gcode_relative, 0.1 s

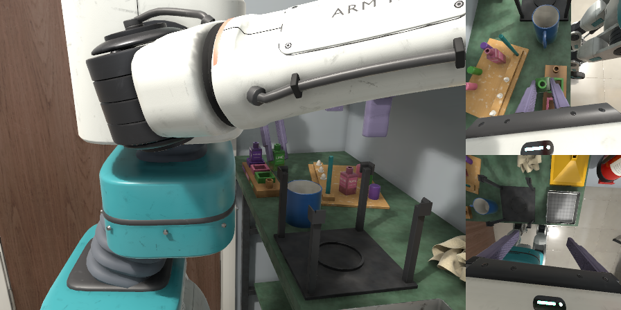R 277 -126 331, 0 0 -100, 0 -100 0, 128. L 287 413 91, 13 -44 -89, -96 -29 0, 33. Base. Camera 101 -575 427, 6 95 -32, 100 -6 1

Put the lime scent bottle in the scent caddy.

T2 G91 G1 X-7.0 Y-1.1 Z-0.5 A0.1 B0.5 C-3.4 S24.3
